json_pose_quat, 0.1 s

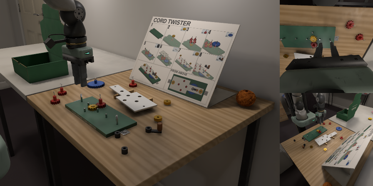R 410 27 94, 0 0 -100, -12 99 0, 26. Camera 49 -727 383, 59 72 -38, 77 -64 -2
{"arm": {"position": [0.410, 0.027, 0.094], "rotation": [0.001, -0.059, 0.998, -0.002], "gripper": 0.026}}

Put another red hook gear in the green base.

{"arm": {"position": [0.387, 0.067, 0.083], "rotation": [-0.002, -0.055, 0.998, 0.000]}}
